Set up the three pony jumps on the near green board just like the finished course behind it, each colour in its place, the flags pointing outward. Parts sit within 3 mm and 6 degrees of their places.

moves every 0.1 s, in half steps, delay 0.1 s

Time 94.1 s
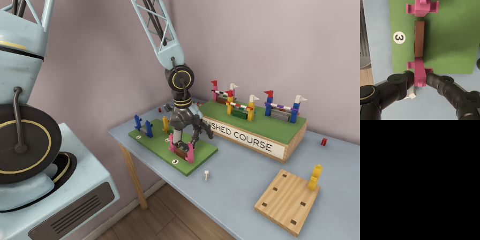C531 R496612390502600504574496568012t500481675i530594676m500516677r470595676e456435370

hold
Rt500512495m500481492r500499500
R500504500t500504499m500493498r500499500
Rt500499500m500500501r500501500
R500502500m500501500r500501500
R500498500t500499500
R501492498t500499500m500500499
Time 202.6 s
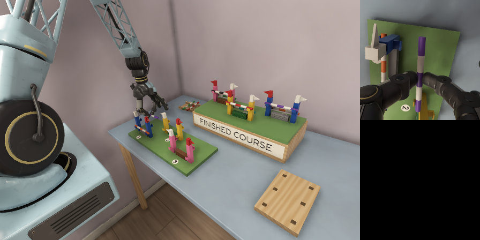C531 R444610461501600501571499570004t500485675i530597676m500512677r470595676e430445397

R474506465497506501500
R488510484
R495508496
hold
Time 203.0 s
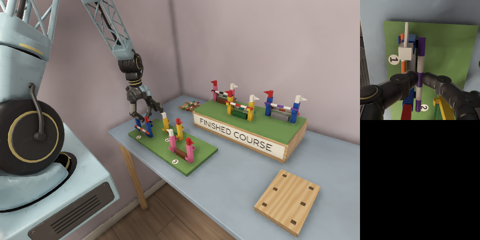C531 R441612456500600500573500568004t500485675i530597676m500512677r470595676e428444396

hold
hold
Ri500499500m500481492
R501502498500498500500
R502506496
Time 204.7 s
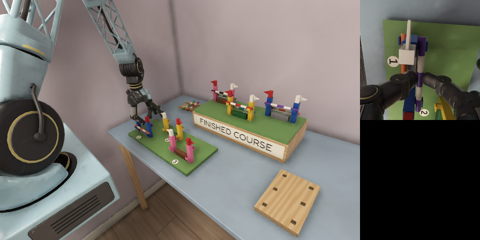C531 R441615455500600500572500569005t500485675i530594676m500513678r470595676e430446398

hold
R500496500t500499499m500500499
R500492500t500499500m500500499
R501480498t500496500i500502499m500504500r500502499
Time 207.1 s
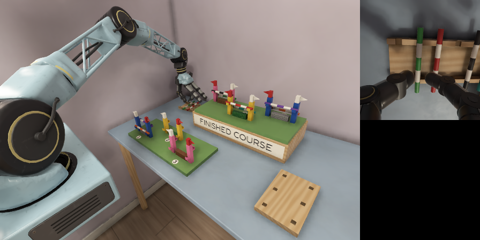C531 R499623524508599492578489438015t500480676i530623659m500518678r470624657e442510436

R502504501
hold
R498500499500500500500i500503497
hold
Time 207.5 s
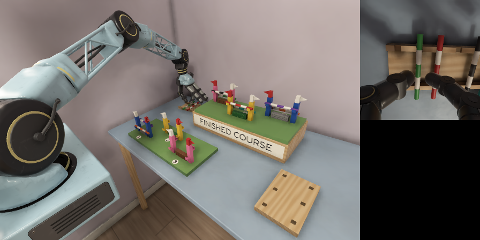C531 R500624524508599493578489438015t500480676i530623659m500518678r470624657e442510436

hold
R503506499
R503514499
R503522499
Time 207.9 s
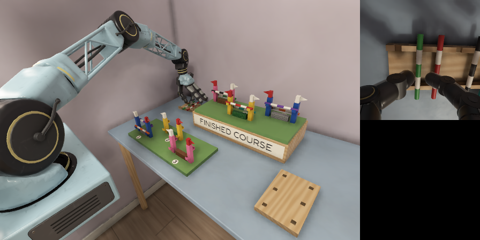C531 R500625524508599493578489438015t500480676i530622659m500518678r470624657e442511436

R502522501
R500520500
R500518500t500502500i500502498m500499501
R500512500t500506500m500496501
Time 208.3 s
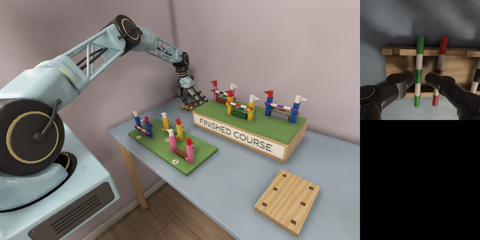C531 R500630524508599493578489438015t500480676i530622659m500518678r470624657e443514437

R500506500m500496500
Rt500501499m500498499
Rt500506498i500502498m500491497r500498502
Rt500509496i500498502m500484494r500493506
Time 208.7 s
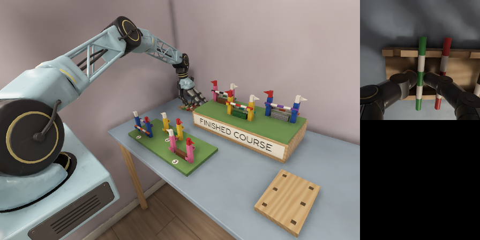C531 R500631524508599493578489438008t500484676i530621660m500515678r470624657e443515437

Rt500514494i500494505m500478490
Rt500516493i500492506m500477489r500492506
Rt500514494i500491506m500479490r500492506
R500498500t500513495i500493505m500481491r500492506
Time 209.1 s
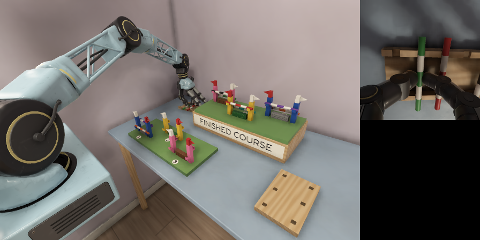C531 R500631524508599493578489438004t500485675i530615666m500512677r470617664e443515437

R500486500t500512495i500492505m500482492r500492505
R501468498i500492505r500492505
R498438490500498500500t500511495m500483492r500492505
R495416481500494500500t500511496i500494503r500492505
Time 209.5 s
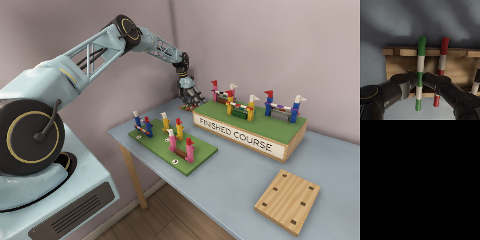C531 R500626524508599493578489438004t500485675i530605672m500512677r470607670e442509436

R490404463500488500500i500495502m500483493r500492505e469404476
R486404446498484499500
R484416432498480499500t500510496i500495502m500484493
R483430418497474501500i500495502m500485493r500499500
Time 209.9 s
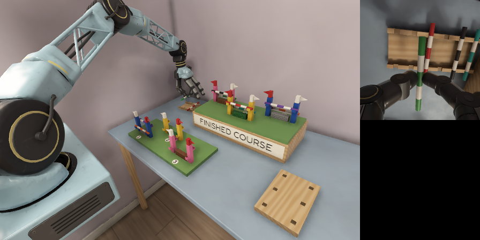C531 R498606515509599495583489446004t500486675i530599674m500513678r470599675e435486428

R483440410497470501500t500509497m500486494
R480446402497468501500
R475454393496466500500t500508497m500487495r500498501
R475462382496464500500r500497501
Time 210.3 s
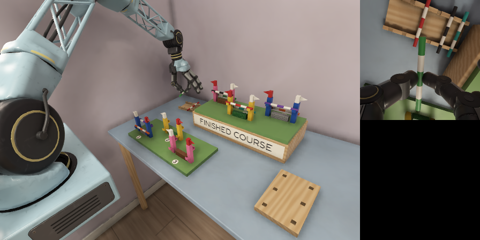C531 R494594495510599497593489466004t500485676i530595676m500513678r470598675e431462414

R473466377497464501500t500507497m500489495
R473472372497464501500
R472478370496462500500t500506498m500490496r500499500
R472482370496462500500
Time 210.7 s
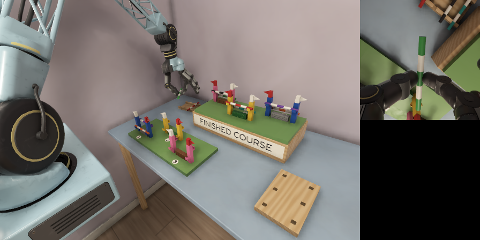C531 R488588468511599499599489493005t500485676i530595676m500513678r470595676e429443394

R474482371496462500500t500506497
R474484371496462500500
R476490371496462500500
R478498370497462501500
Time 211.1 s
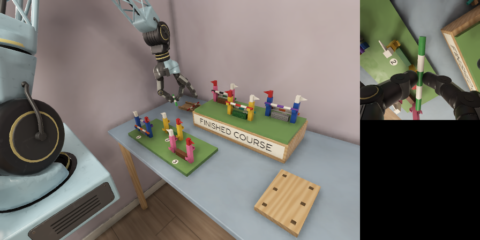C531 R482584440512599501597488522005t500485675i530595676m500513678r470594676e428430373

R478506370497464501500t500508497m500488495
R480518371496464500500m500487494
R485532375496464500500t500509496m500486494
R494554393497466501500
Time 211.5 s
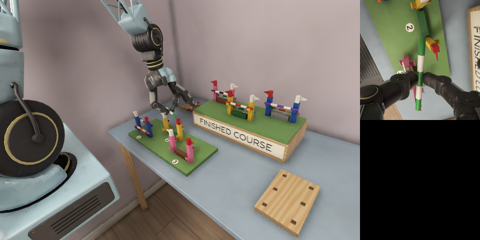C531 R478587412512599503586488549004t500485675i530595676m500513678r470594676e430423357

R504570410497472501500t500510496m500486494
R515586441498478499500m500485494
R520596469498484499500
R524592491498490499500
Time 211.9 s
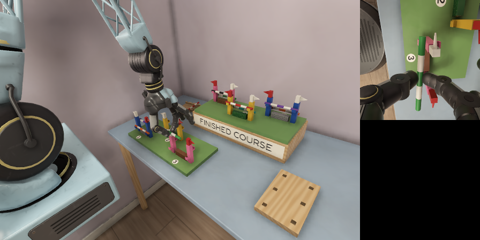C531 R479603396511599504575489565004t500486675i530595676m500513678r470594676e443429365

R523576503500494500500
R516554507
R510534507
R505518504
